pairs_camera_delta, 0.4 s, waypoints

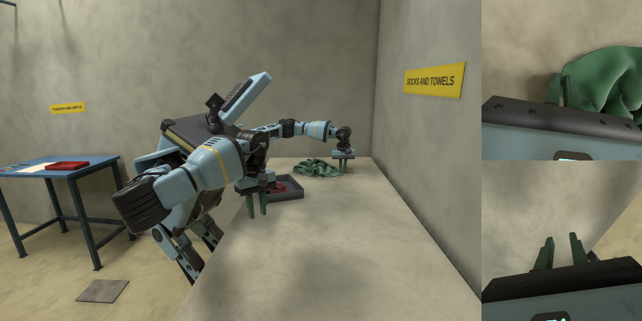R 49 152 706, 9 96 28, -91 19 -38, 28. L 560 57 1319, 9 96 28, -95 0 32, 8. Base. Camera 1326, -9 -96 -28

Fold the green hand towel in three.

R: position x=+1 y=+0 z=+0 | L: position x=-6 y=+4 z=+5 rotation rx=-0.1 ry=+0.0 rz=-0.1 grip=-1 | base forward=+0 left=+0 turn_left=+0.0
